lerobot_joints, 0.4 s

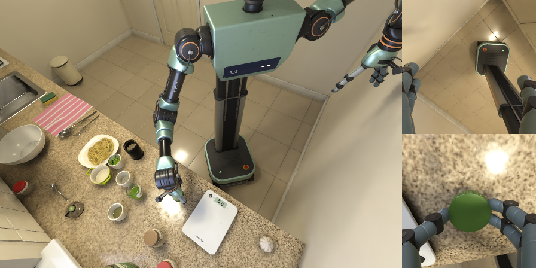R joints 10 29 90 -150 100 -33, 466 -409 954, 1 0 -100, -84 -54 -1, 47, tips 0 -32 145, 12 33 146, -12 31 146. L joints 14 125 138 -55 76 -51, 315 326 1318, 0 0 -100, 0 -100 0, 126, tips 0 75 145, 12 -74 147, -12 -74 147. Torso joints 881. Camera 712 -280 1815, -54 4 -84, 18 98 -8
{"right_j1.pos": 9.9, "right_j2.pos": 29.4, "right_j3.pos": 90.1, "right_j4.pos": -150.5, "right_j5.pos": 99.6, "right_j6.pos": -32.5, "right_grip.pos": 37, "right_thumb_x.pos": 0.0, "right_thumb_y.pos": -32.1, "right_thumb_z.pos": 145.0, "right_index_x.pos": 11.5, "right_index_y.pos": 32.6, "right_index_z.pos": 146.3, "right_middle_x.pos": -11.5, "right_middle_y.pos": 31.5, "right_middle_z.pos": 146.2, "left_j1.pos": 13.9, "left_j2.pos": 124.9, "left_j3.pos": 137.6, "left_j4.pos": -55.3, "left_j5.pos": 75.7, "left_j6.pos": -51.3, "left_grip.pos": 100, "left_thumb_x.pos": 0.0, "left_thumb_y.pos": 75.2, "left_thumb_z.pos": 145.4, "left_index_x.pos": 11.5, "left_index_y.pos": -74.1, "left_index_z.pos": 146.5, "left_middle_x.pos": -11.5, "left_middle_y.pos": -74.1, "left_middle_z.pos": 146.5, "t1.pos": 880.5}

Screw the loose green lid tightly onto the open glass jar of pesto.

{"right_j1.pos": 10.0, "right_j2.pos": 39.6, "right_j3.pos": 96.5, "right_j4.pos": -139.3, "right_j5.pos": 104.8, "right_j6.pos": -40.2, "right_grip.pos": 25, "right_thumb_x.pos": 0.0, "right_thumb_y.pos": -15.7, "right_thumb_z.pos": 141.1, "right_index_x.pos": 11.5, "right_index_y.pos": 18.1, "right_index_z.pos": 143.3, "right_middle_x.pos": -11.5, "right_middle_y.pos": 19.0, "right_middle_z.pos": 143.7, "left_j1.pos": 13.9, "left_j2.pos": 125.0, "left_j3.pos": 137.6, "left_j4.pos": -55.3, "left_j5.pos": 75.6, "left_j6.pos": -51.3, "left_grip.pos": 100, "left_thumb_x.pos": 0.0, "left_thumb_y.pos": 75.2, "left_thumb_z.pos": 145.4, "left_index_x.pos": 11.5, "left_index_y.pos": -74.1, "left_index_z.pos": 146.5, "left_middle_x.pos": -11.5, "left_middle_y.pos": -74.1, "left_middle_z.pos": 146.5, "t1.pos": 880.5}
